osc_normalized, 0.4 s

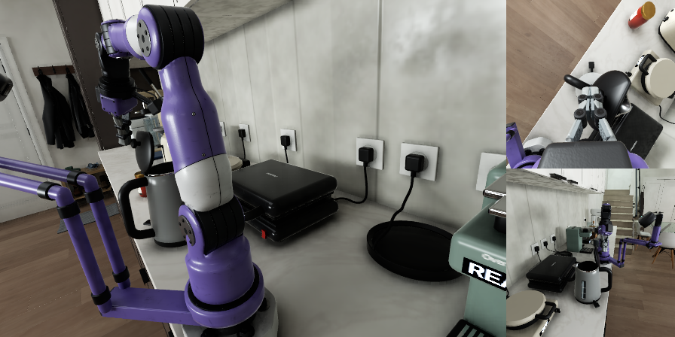R 223 282 1203, 29 37 -89, 96 -12 26, 0. Camera -301 -143 1290, 92 23 -31, 20 -97 -12

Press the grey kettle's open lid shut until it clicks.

[0.332, -0.235, -0.112, 0.000, -0.003, -0.282, 0.99]
